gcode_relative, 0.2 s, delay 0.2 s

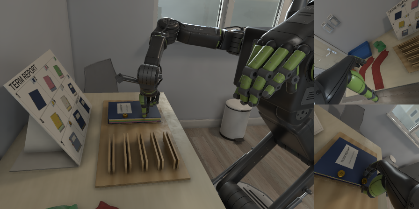R 470 -205 51, 1 0 -100, -44 -90 -1, 28, tips 15 25 124, 24 68 125, 6 68 125, -10 40 66, -21 39 59. L 443 299 341, 0 0 -100, -100 0 0, 96, tips 15 12 123, 21 -106 124, 4 -106 125, -13 -107 122, -28 -104 102. Base. Camera 760 540 466, -38 -82 -43, -92 39 6

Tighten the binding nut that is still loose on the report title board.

T1 G91 G1 X0.4 Y0.1 Z0.4 A-0.3 B0.3 C25.2 S28.6
